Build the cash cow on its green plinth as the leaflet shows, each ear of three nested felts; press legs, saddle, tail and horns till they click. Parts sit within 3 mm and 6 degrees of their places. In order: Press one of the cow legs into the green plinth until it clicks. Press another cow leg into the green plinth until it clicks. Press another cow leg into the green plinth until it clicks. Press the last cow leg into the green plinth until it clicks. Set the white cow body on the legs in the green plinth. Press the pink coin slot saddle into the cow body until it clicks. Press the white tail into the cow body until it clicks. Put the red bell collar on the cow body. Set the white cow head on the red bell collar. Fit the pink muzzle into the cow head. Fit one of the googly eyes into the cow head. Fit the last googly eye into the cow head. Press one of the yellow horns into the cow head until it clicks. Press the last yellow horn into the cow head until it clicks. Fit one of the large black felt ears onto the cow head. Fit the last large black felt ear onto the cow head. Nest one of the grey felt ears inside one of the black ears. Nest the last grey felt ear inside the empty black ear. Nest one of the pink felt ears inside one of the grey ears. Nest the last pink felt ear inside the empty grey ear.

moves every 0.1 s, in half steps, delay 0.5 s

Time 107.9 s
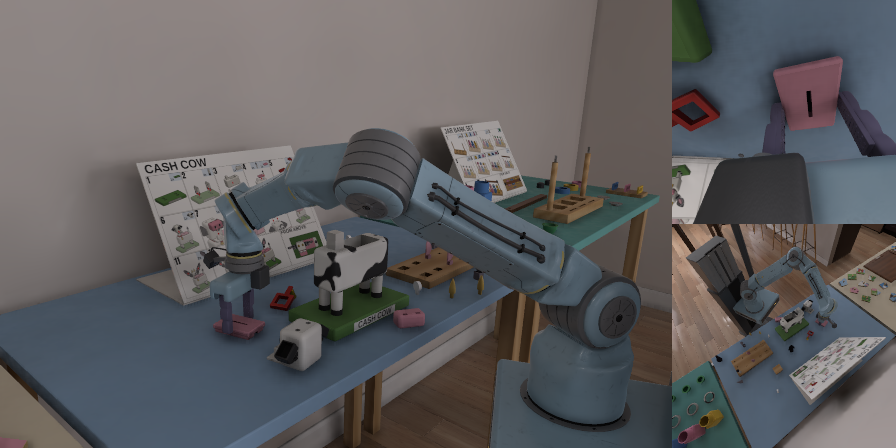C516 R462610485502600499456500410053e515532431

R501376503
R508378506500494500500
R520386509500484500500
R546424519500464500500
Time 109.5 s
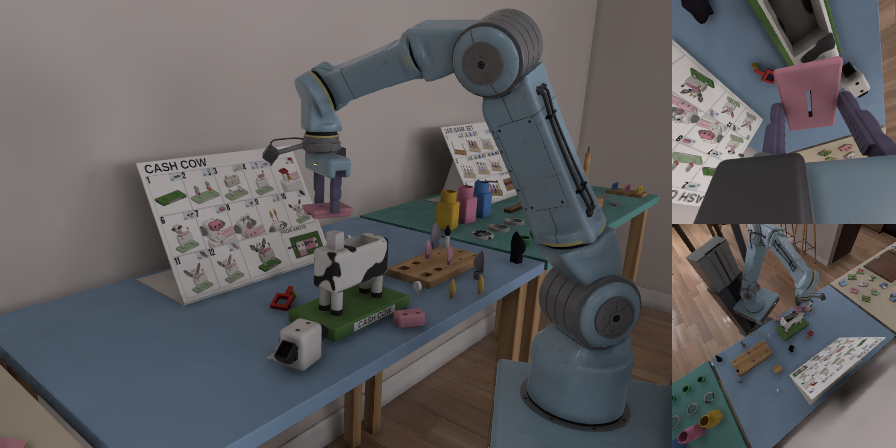C516 R502561503500600500560500420053e559491450

R500510500500500500500
hold
hold
hold
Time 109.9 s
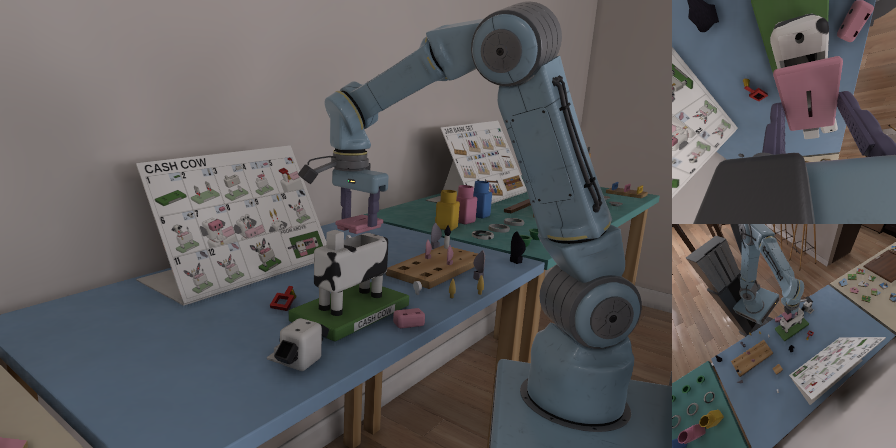C516 R508572506501600500573499432053e562490453

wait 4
R498504499
R497510497
R497512497503500499500
R498508499
R500504500500500500500
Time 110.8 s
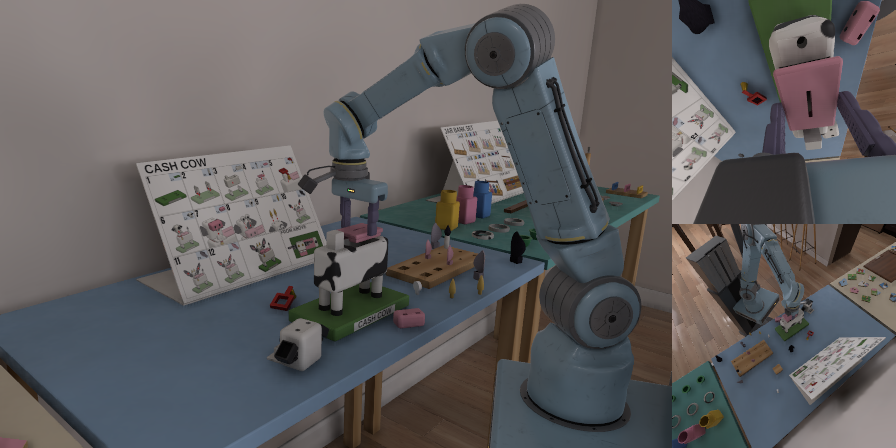C516 R508572506501600500574500432053e561490453

hold
hold
R500504500
R500510500
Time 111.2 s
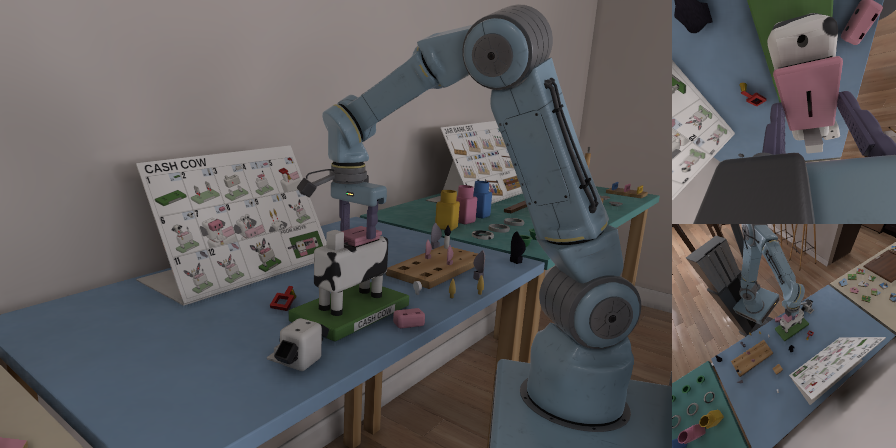C516 R508574505501600501574500432053e560490452

R500510500
R500508500
R500508500
hold
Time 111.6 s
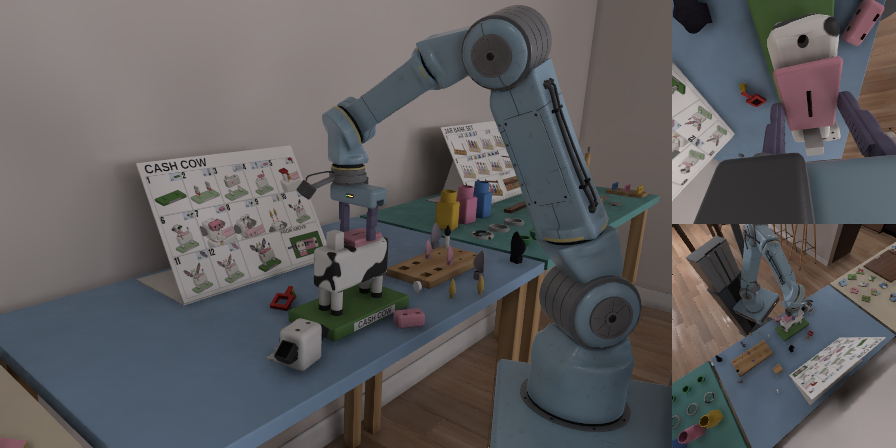C516 R508575506501600501574500432053e560490452

hold
R500504500
R500500500
hold
R500500500500500500514
R500500500500500500506
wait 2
